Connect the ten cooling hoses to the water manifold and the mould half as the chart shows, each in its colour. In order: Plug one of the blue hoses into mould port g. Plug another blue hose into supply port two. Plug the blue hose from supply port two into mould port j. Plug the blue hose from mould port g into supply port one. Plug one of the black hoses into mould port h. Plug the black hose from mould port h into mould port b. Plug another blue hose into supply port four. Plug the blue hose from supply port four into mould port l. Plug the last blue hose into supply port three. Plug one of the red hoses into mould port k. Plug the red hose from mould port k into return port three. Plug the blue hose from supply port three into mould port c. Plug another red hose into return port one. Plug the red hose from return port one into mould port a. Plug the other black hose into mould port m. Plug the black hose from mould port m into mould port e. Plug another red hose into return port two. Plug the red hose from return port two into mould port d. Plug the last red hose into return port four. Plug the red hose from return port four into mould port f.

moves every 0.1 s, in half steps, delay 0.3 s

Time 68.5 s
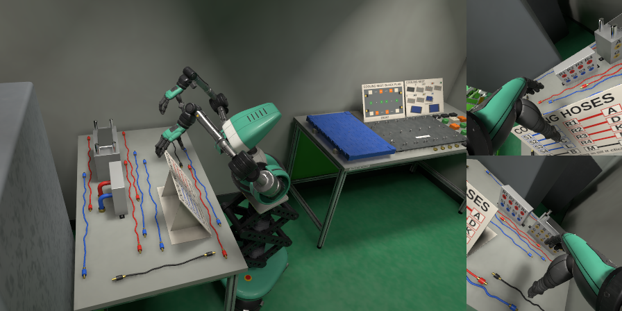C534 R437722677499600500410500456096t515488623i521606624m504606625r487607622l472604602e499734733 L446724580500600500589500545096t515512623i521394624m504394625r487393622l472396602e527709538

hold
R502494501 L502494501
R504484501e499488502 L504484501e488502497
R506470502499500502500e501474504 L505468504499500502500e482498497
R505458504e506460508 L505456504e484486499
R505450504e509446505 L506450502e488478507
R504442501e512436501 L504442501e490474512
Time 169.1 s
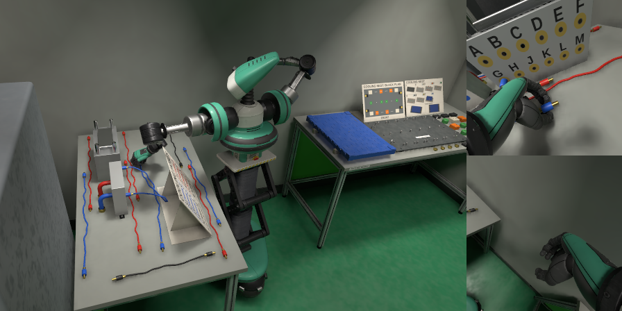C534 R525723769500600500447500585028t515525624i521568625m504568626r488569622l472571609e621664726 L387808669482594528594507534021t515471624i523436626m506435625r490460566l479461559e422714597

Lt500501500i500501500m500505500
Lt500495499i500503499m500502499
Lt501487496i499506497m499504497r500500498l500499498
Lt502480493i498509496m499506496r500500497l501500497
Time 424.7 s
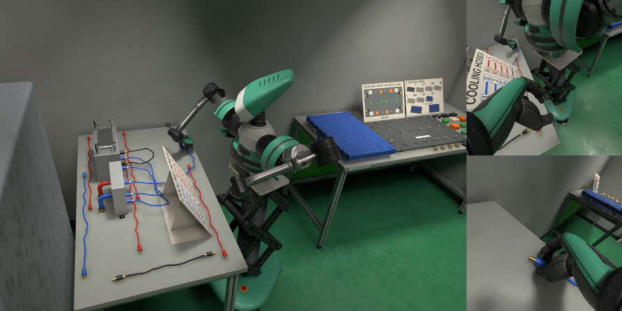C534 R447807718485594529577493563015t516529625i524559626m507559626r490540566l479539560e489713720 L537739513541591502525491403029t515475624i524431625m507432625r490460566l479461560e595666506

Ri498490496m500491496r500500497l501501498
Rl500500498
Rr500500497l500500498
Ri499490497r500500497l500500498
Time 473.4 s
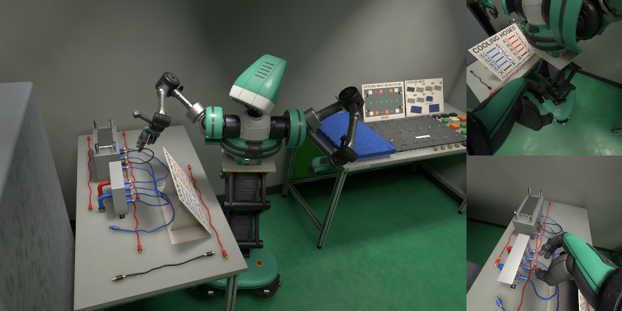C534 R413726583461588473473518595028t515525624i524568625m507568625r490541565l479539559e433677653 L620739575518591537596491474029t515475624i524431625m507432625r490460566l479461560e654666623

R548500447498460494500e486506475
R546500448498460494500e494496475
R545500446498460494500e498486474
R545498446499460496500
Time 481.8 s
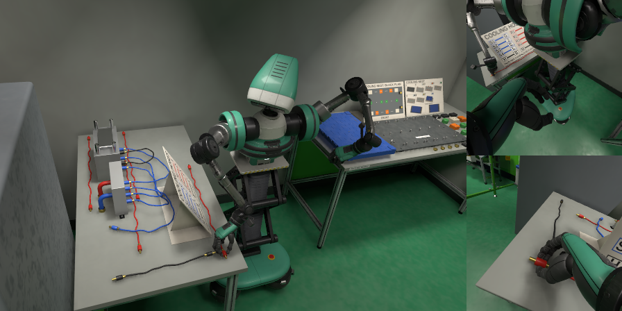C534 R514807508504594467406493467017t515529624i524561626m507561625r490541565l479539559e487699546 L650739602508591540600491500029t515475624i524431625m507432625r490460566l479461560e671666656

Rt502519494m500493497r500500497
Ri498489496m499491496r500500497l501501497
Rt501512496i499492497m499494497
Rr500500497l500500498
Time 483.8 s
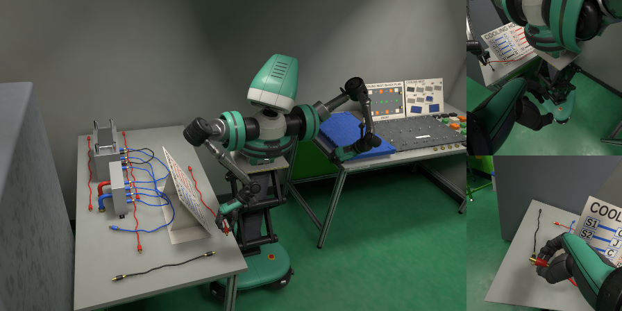C534 R515776515495594467400494496013t515531624i524559625m506560625r489543556l478542551e480683555 L651739602508591540600491500029t515475624i524431625m507432625r490460566l479461560e671666656

R503498533500540500500t502518494i498490497m500492497
R503500533502540499500
R502500532502540499500t502515495i498491497m500493497
R502500532500540500500t502512496i498492497m500494497e503514492
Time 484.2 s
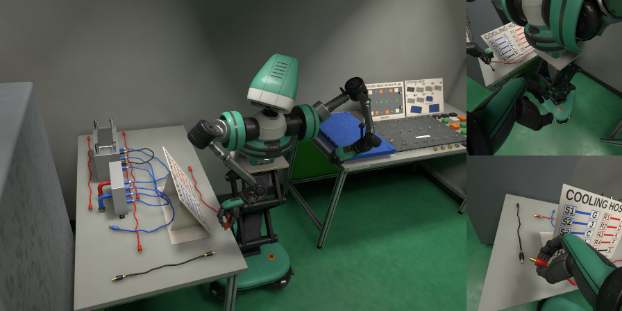C534 R515776522486594470403494525013t515531624i524559625m506560625r489543556l478542551e484684552 L650739602508591540600491500029t515475624i524431625m507432625r490460566l479461560e671666656

R502498532501540502500
R502498532500542500500
R500500532500542500500t502514496
R502500532500540500500i499493498
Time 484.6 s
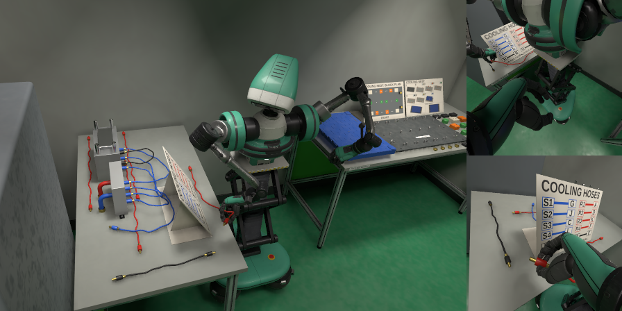C534 R515776529478594475415494552013t515531624i523559625m506560625r489543556l478542551e485686551 L650739602508591540600491500029t515475624i524431625m507432625r490460566l479461560e671666656

R502500532500540500500
R502500532500540500500
R500500532500540500500
R500500532500540500500e476512505
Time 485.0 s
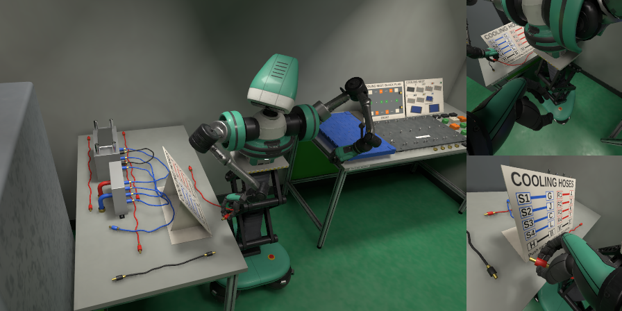C534 R516776536472594482433494574013t515531624i523559626m506560625r489543556l478542551e485687551 L650739602508591540600491500029t515475624i524431625m507432625r490460566l479461560e671666656

R502498532499540498500
R502500532499542498500
R500500532500542500500
R500500532502540499500
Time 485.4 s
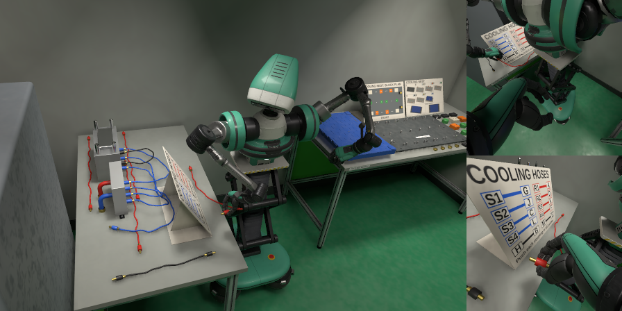C534 R516776543468594491457494590013t515531624i524559626m506560625r489543556l478542551e481689552 L651739602508591540600491500029t515475624i524431625m507432625r490460566l479461560e671666656

R500498532500540500500
R500498532500540500500
R500500532500540500500
R500500532500540500500
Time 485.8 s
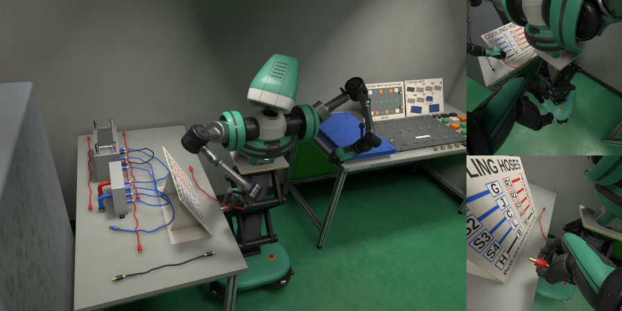C534 R516776550467594500485494599013t515531624i524559626m506560625r489543556l478542551e475690554 L651739602508591540600491500029t515475624i524431625m507432625r490460566l479461560e671666656

R500500532500540500500e458520523
R500498526500532500500t501513497i499492497
R499498518500524500500
R500500511500514500500
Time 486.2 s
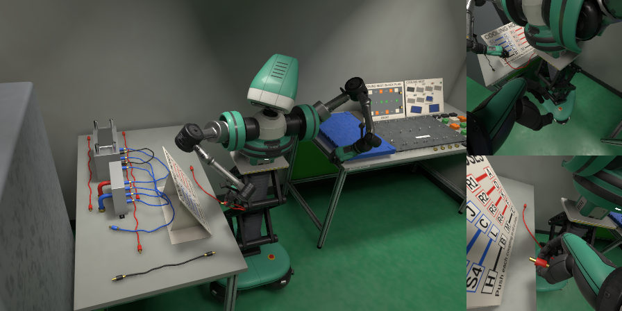C534 R516776557468594510514495599013t515531624i524559626m506560625r489543556l478542551e467693559 L651739602508591540600491500029t515475624i524431625m507432625r490460566l479461560e671666656

R501500504
hold
hold
hold
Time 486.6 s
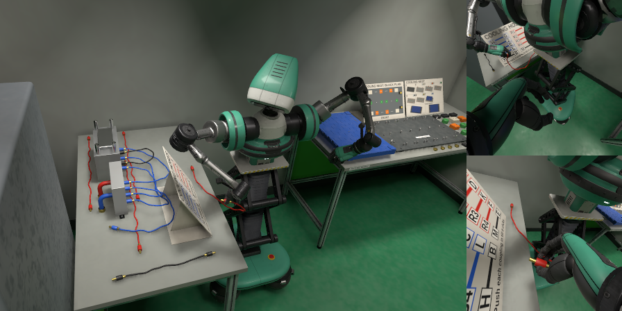C534 R516776559469594513526495597013t515530624i524558625m506560625r489543556l478542551e463694561 L650739602508591540600491500029t515475624i524431625m507432625r490460566l479461560e671666656

B499500498
B498500491
B496500481
B495499471
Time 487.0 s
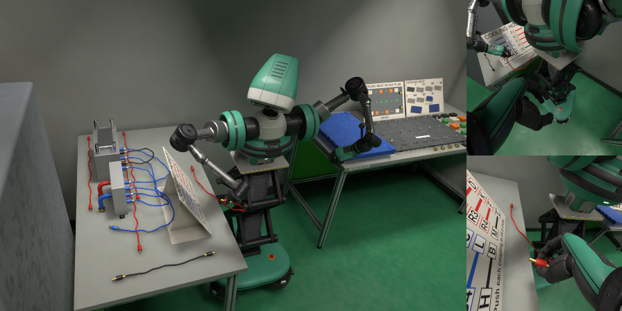C534 R516776559469594513526495597013t515530624i524558625m506560625r489543556l478542551e463694562 L650739602508591540600491500029t515475624i524431625m507432625r490460566l479461560e671666656

B493499462
B491498453
B488498444
Rt503514496m500495498 B487498437
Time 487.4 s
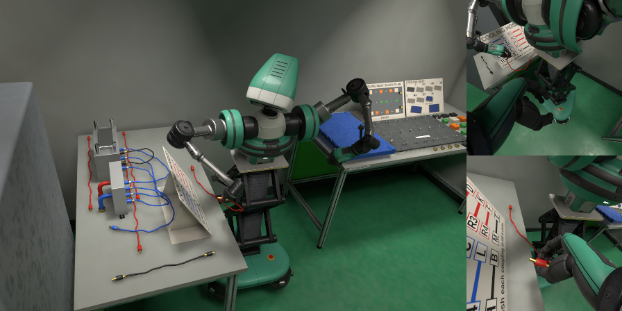C534 R509776565470594516533495594013t515530624i524558625m506560625r489543556l478542551e457694571 L647739597511591540599491492029t515475624i524431625m507432625r490460566l479461560e671666650

B486499430
B485499425
B484499421
B484498417
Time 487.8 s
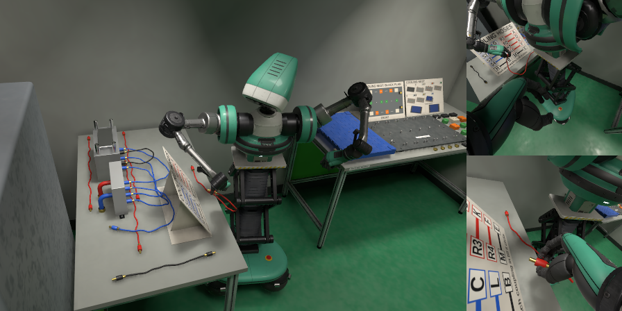C534 R495776580474594521549495587013t515530624i524558625m507560625r489543556l478542551e445694595 L636739587518591537596491475029t515475624i524431625m507432625r490460566l479461560e669666635

B484498415
B483498414
B483498414
B483498415
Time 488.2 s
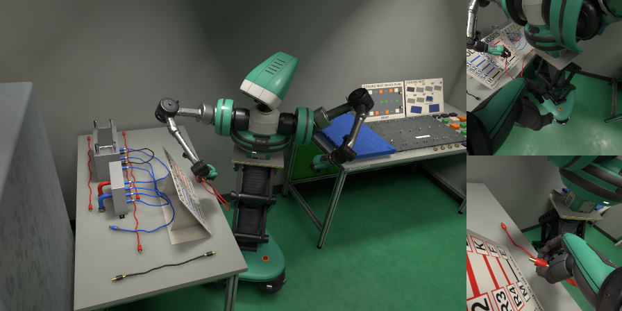C534 R481776603479594526568495573013t515531624i524559625m507560625r489543556l478542551e435694630 L619739577526591532588491453029t515475624i524431625m507432625r490460566l479461560e663666616

B483499419
B484499423
B486498427
B487498433
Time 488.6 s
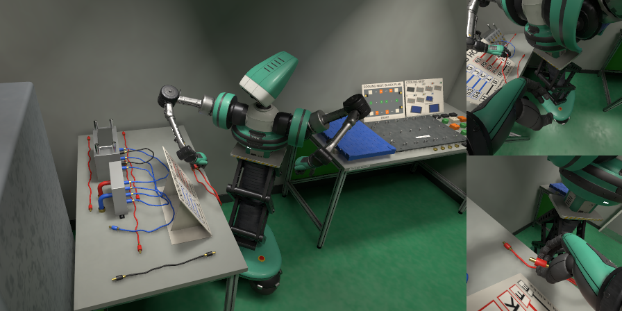C534 R472776630486594530583495555013t515531624i524559625m507560625r489543556l478542551e435694667 L600739572533591525574491433029t515475624i524431625m507432625r490460566l479461560e652666599

B488498440
B490499448
B491499456
B493499465
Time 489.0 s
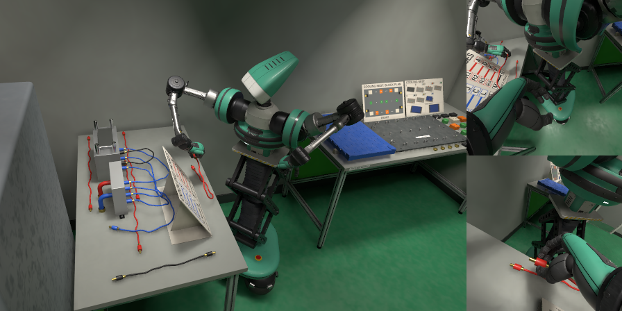C534 R470776653492594532593495538013t515531624i524559625m507560625r489543556l478542551e440694696 L584739570537591518560491420029t515475624i524431625m507432625r490460566l479461560e640666587

B495499475
B497500485
hold
hold
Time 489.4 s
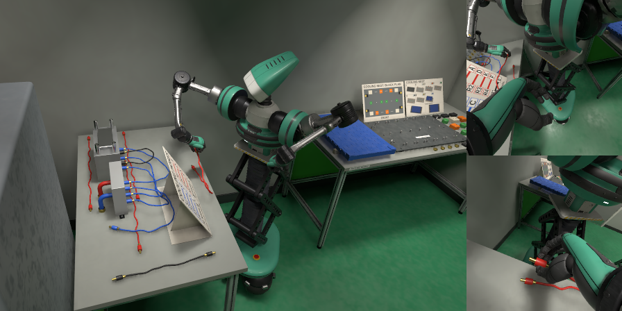C534 R471776665496594533596495528013t515531624i524559625m507560625r489543556l478542551e446694711 L576739571539591513551491414029t515475624i524431625m507432625r490460566l479461560e633666581

hold
hold
hold
R505514505
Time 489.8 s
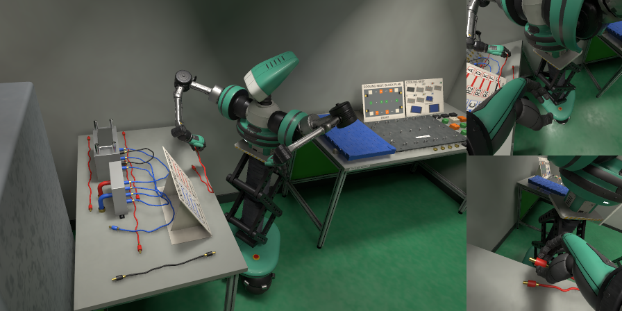C534 R471776666496594533596495527013t515531624i524559625m507560625r489543556l478542551e447694713 L575739571539591513550491414029t515475624i524431625m507432625r490460566l479461560e633666581

R509528505
R508524503
Rt502515495m499495498
Rt502514496
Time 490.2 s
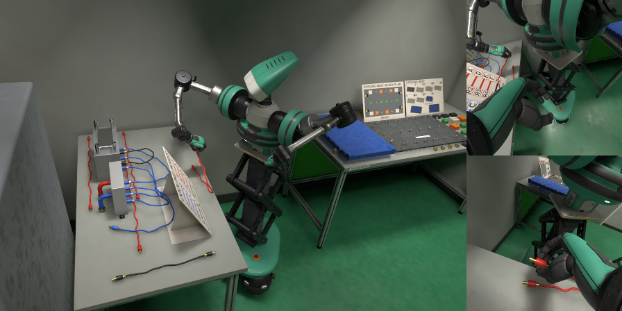C534 R472779667496594533596495527013t515531624i524559625m507560625r489543556l478542551e446695712 L575739571539591513550491414029t515475624i524431625m507432625r490460566l479461560e633666581

hold
hold
R485480504498492500500
R467462505498482500500
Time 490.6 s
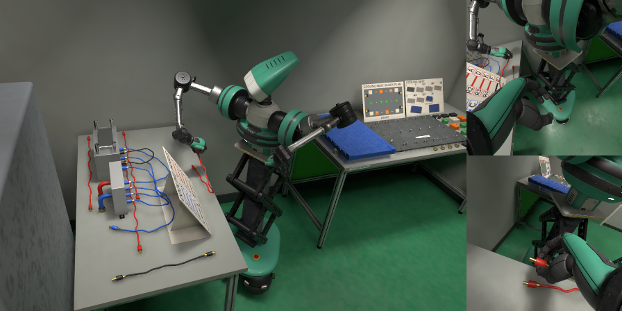C534 R472780667496594533596495527013t515531624i524559625m506560625r489543556l478542551e446695711 L575739571539591513550491414029t515475624i524431625m507432625r490460566l479461560e633666581

R448448509500470500500
R436448511502464500500t502515495i498491497m500494498
R428454512502462500500t502517495i498490497
R423466513500462500500t502519494i498489496m500492497
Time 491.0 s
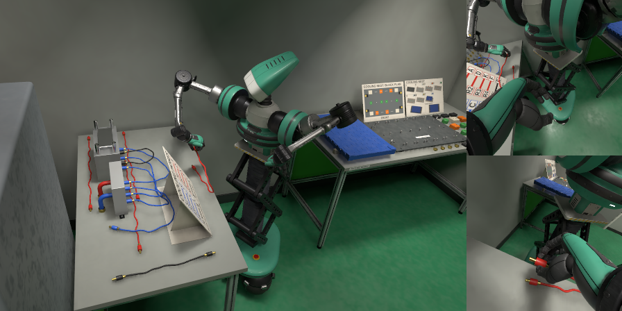C534 R466774668493595531592495538013t515531624i524559625m506560625r489543556l478542551e447693713 L575739571539591513550491414029t515475624i524431625m507432625r490460566l479461560e633666581

R421480513500460502500e508472487
R419492514502460502500e512458475
R419496514502460502500e513456470
R417498514502460500500e509468479
